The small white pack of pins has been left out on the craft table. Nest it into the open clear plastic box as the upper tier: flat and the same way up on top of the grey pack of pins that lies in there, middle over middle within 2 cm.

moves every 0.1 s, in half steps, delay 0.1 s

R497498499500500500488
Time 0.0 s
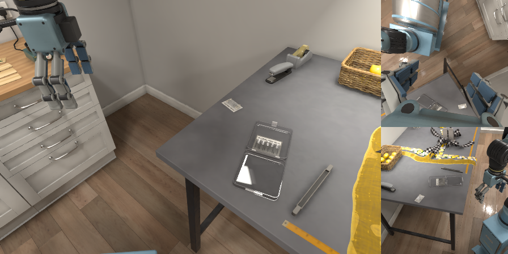C543 R436570355500600501493499600120

R504502507500502500500
R518508517500506500476
R537516531500512500500
R557524544500518500485
R574530554499522498500
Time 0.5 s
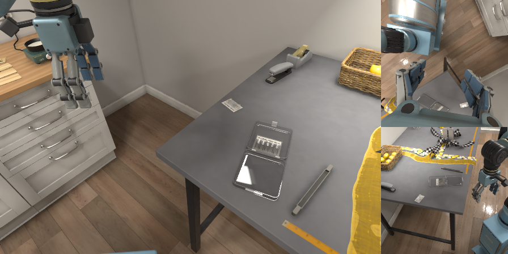C543 R442572360499600501499499600093

R585536564499524498485
R591538569501524497500
R594540570501524497500
R594540570501526497500
R594542570501526497500
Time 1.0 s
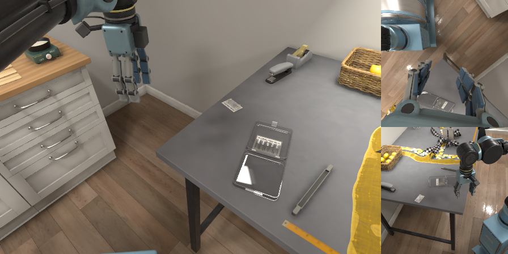C543 R465582377499600500520500598072

R592544571501526497500
R592546571502526499500
R592546571502526499500
R593548568501526497500
R590550568501524497500
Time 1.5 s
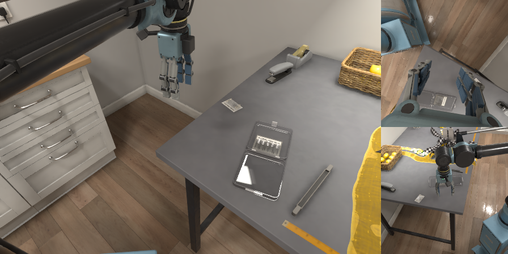C543 R489594395499600500543500591072

R590552568501524497500
R590554568501526497500
R587556567501526497500
R586560565500526500500
R583564565500526500500
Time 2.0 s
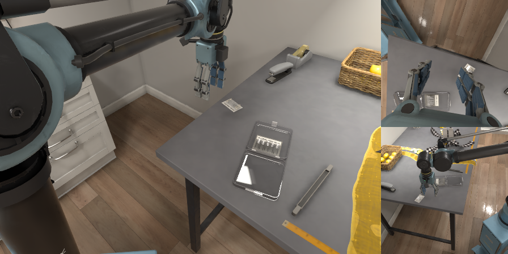C543 R513608412500600500562500579072

R576566558501526497500
R562560548501526497500
R545550535502524499500
R531538525502522499500
R519526514501518497500
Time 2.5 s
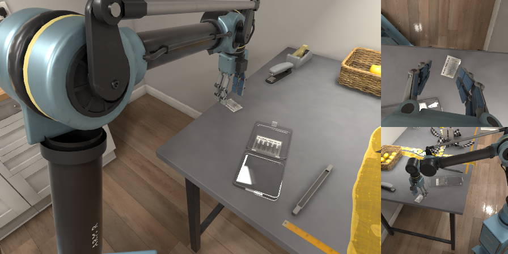C543 R530623425499600500578500562072

R511516510499512498500
R503508505500508500500
hold
R498500501
hold
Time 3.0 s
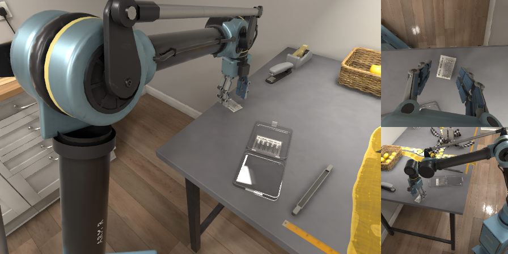C543 R532627427500600500583500555072

hold
hold
hold
hold
R496496501
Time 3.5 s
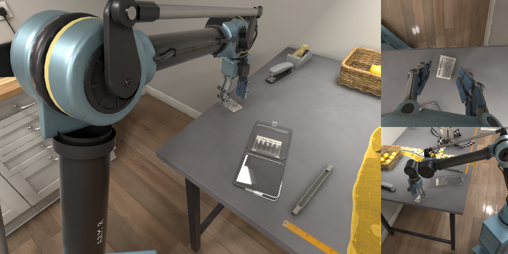C543 R532627427500600500583500555072

hold
hold
hold
R498502501
R500508500
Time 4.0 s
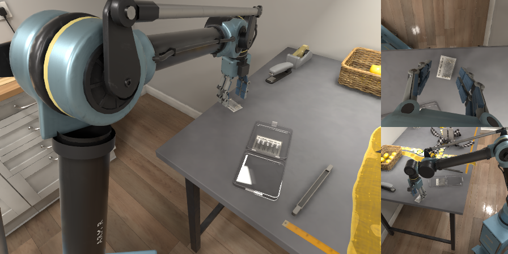C543 R532627427500600500583500556072

R501514502
R501518502
R499516503
R498512501500498500500
R497506499
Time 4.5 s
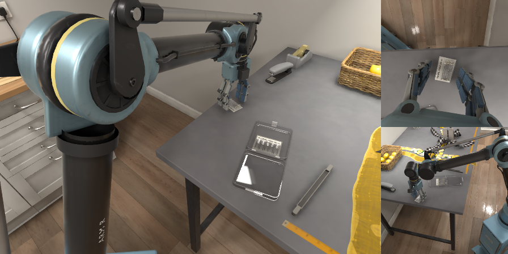C543 R533631427500600500583500556072

R499502498
R497500499
R498500501500500500461
hold
hold
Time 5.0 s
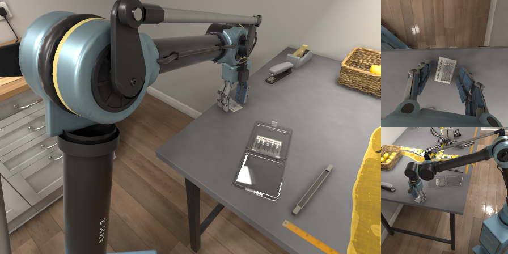C543 R533632427500600500583500556066

hold
hold
hold
R497496499
R497488499
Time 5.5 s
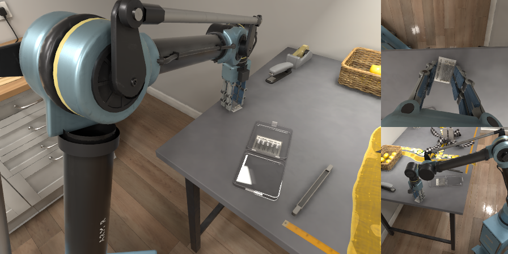C543 R533632427500600500583500556043

R497478499
R499468498
R499460496
R500458493
R501462490
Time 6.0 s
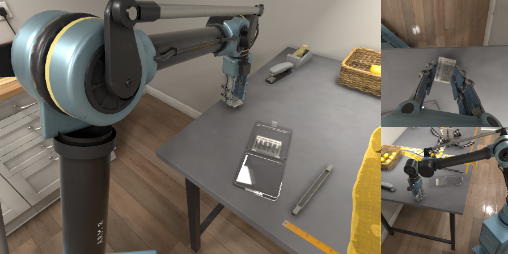C543 R533625427500600500583500556043

R502474492
R500486493
R499494496
R499496498
hold
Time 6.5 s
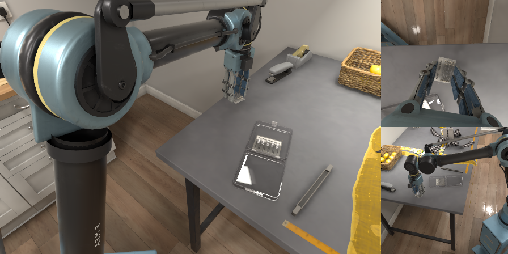C543 R534621425500600500583500556043

hold
R505496482499496498500
R511494462499492498500
R521492438500486500500
R529490421500480500500
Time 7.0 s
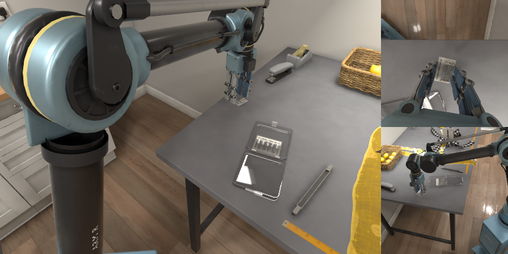C543 R536620420500600500580500559043

R534490403500476500500
R536492395500474500500
R538496391499472498500
R538500394499472498500
R534504403499472498500
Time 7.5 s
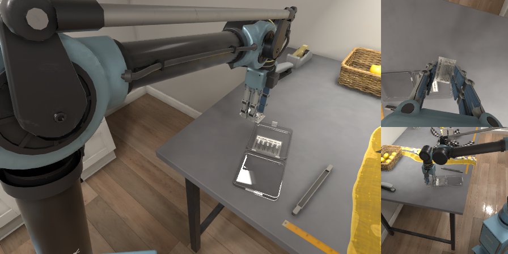C543 R545619394500600501565499576043

R530510415497472499500
R522518435497474499500
R517522453499478498500
R508524473499482498500
R503524486499488498500
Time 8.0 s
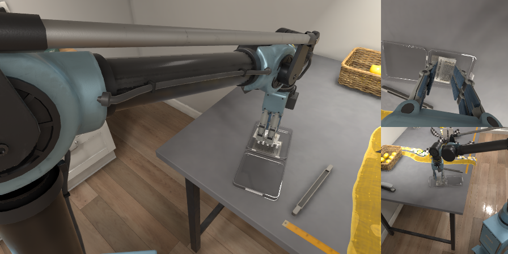C543 R552624376500600501546499589043

R499518496
R499512498500498500500
R498508501
R498504501
hold
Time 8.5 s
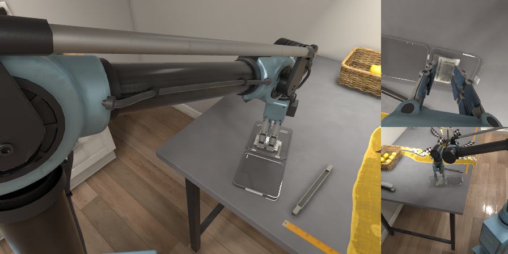C543 R553628375500600500542500591043

hold
R498498501500500500515
R498498501500500500513
hold
R497498499
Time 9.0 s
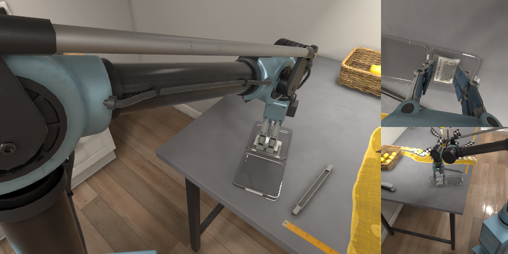C543 R553628375500600500542500591057

R497496499
R497488499
R498478501500500500510
R498462501
R497446499500500500531
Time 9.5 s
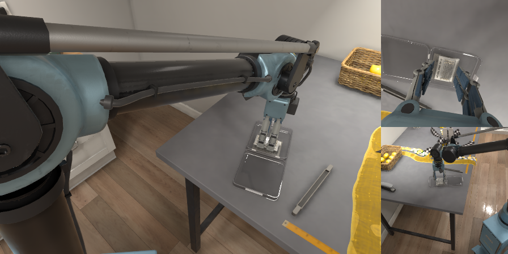C543 R553625375500600500542500591065

R497430499
R497424499500500500533
R497426499
R497432499500500500520
R498448501
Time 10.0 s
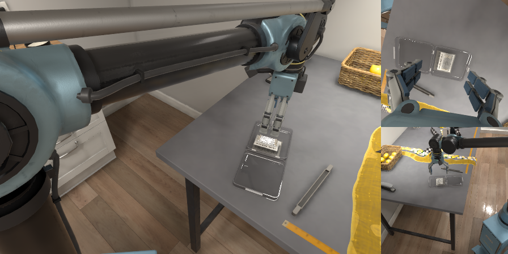C543 R553608375500600500542500591112

R498466501
R497484499
hold
hold
hold
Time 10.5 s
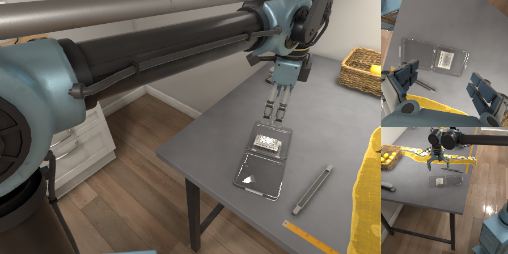C543 R553602375500600500542500591120

hold
hold
hold
hold
hold
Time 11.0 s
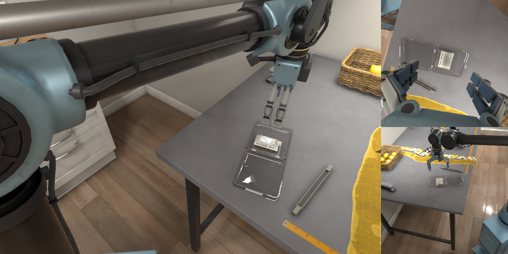C543 R553602375500600500542500591120

hold
hold
hold
hold
hold
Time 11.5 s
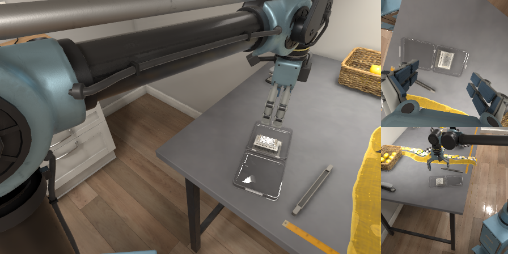C543 R553602375500600500542500591120

hold
hold
hold
hold
hold
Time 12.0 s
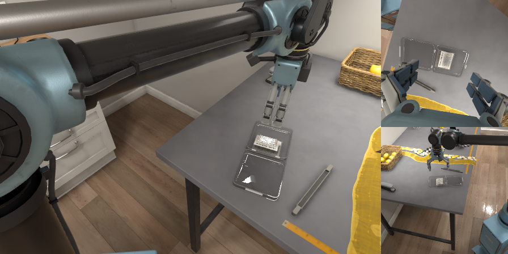C543 R553602375500600500542500591120

done
